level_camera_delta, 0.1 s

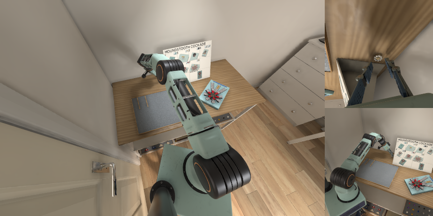R -36 682 747, 31 85 43, -82 0 58, 46. Base. Camera 731, 0 86 52, 100 0 0

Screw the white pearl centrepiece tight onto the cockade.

R501502502 B500500500
